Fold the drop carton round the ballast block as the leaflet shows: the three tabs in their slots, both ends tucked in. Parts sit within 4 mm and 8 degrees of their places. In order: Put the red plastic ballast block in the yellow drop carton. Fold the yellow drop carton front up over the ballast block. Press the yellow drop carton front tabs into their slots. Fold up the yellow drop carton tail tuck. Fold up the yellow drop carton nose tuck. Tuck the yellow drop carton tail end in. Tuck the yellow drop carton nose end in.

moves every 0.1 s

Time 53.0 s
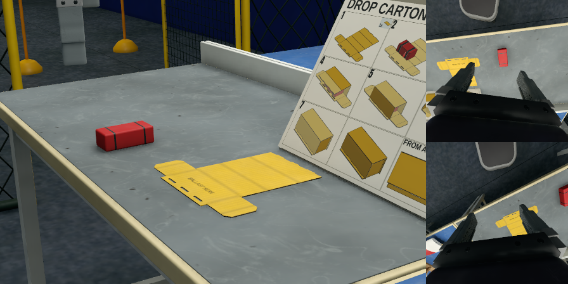C518 R452544484500600500479500598094e428424465 L445535559500600500479500598094e410420544

R499499499 L499499499
B504498505
B515492517
B528486532
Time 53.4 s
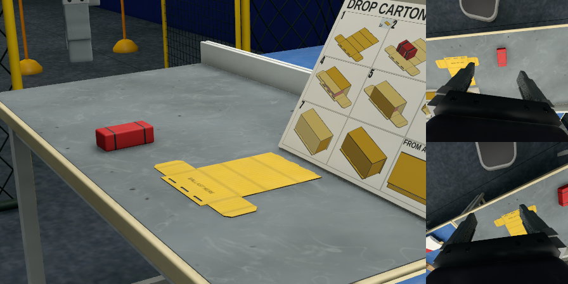C518 R453544485500600500477500597094e431424466 L445535560500600500477500597094e411420545

B540481545
B547477553
B550476556
B547477554
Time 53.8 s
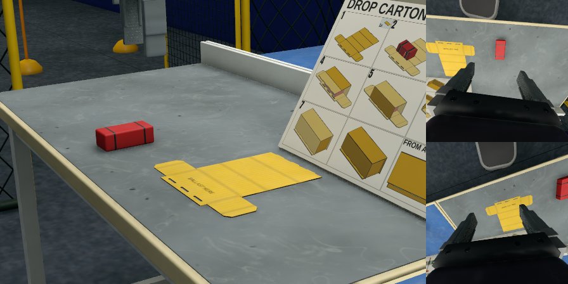C518 R477544495500600500460500592094e453424472 L456535568500600500460500592094e422420546

B539481545
B528486532
B514493516
hold
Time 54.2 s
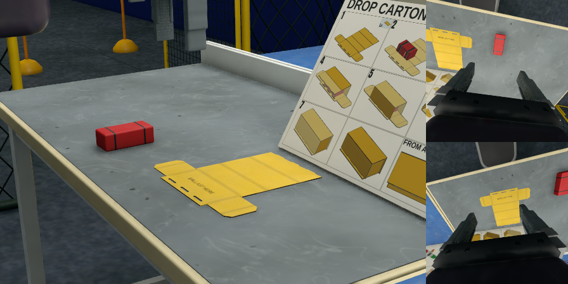C518 R486544502499600500453500588094e467424477 L459535572500600500453500588094e428419548

hold
hold
hold
hold
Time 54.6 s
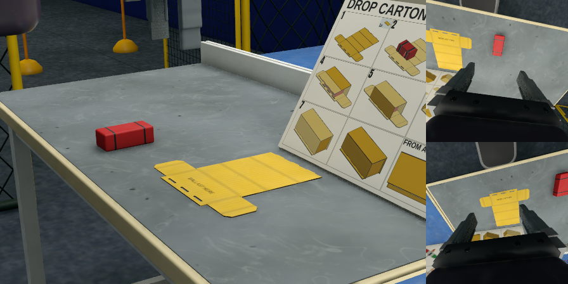C518 R485544502500600500453500588094e467424477 L458535572500600500453500588094e428420549

hold
hold
hold
hold
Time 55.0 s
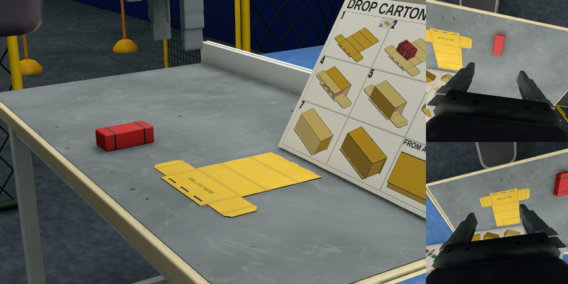C518 R485544502500600500453500588094e467424477 L458535572500600500453500588094e428420549

hold
R500502499 L500502499
R500508499e500509500 L500508499e500509500
R500515499e500517499 L500515499e499517499
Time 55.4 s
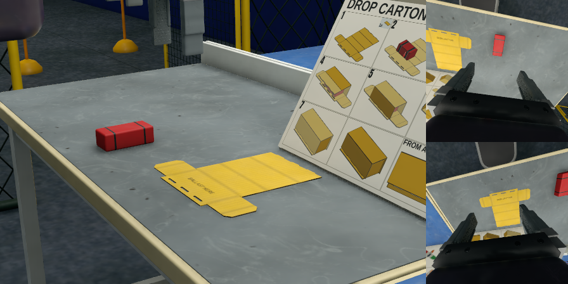C518 R485547502500600500453500588094e467426478 L458538572500600500453500588094e429421549

R499521499e500522500 L499521499e500522500
R499525499e502525503 L499525499e503524502
R499525499e502524503 L499524499e503523502
R500521499e501521501 L500520499e501521501
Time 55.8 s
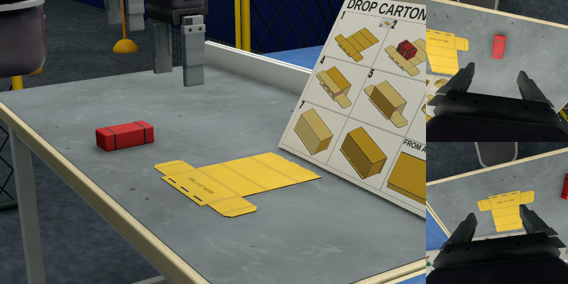C518 R485558502500600500453500588094e468436478 L458549572500600500453500588094e429431549

R499518499e500519499 L499518499e500519500
R499519498e500520500 L499519499e500520500
R499519499e500520500 L499519499e500520500
R499519499e500520500 L499519499e500520500
